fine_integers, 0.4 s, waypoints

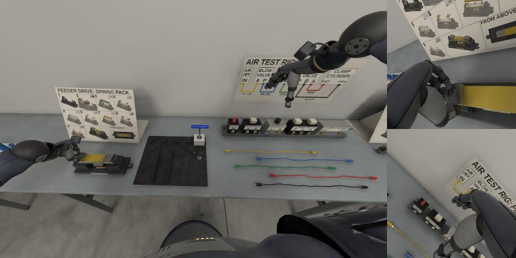R 467 -380 358, 0 0 -100, 100 0 0, 96, tips 15 -12 123, 21 106 124, 4 106 125, -13 107 122, -28 104 102. L 519 455 88, 0 1 -100, -94 -34 0, 4, tips 18 -32 106, 18 -60 108, 7 -44 65, -10 -41 57, -21 -40 52. Base. Camera 127 -13 620, 65 -12 -75, -18 -98 0
46698,-38007,35761,-22199,-22219,17,9600,1497,-1206,12306,2111,10565,12424,395,10633,12532,-1254,10668,12163,-2814,10436,10223,51866,45488,8835,-25722,18000,102,446,1803,-3241,10619,1798,-6023,10823,669,-4351,6473,-965,-4079,5737,-2137,-4044,5224,0,0,0

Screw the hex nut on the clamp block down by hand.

46747,-38041,35727,-22201,-22221,23,9600,1492,-1200,12307,2112,10562,12425,393,10631,12533,-1256,10666,12164,-2816,10434,10224,52018,45449,8812,-19668,24479,-9,0,1784,-3622,10375,1911,-5310,10548,668,-4492,6287,-1013,-4198,5630,-2148,-4171,5106,-3,3,-1
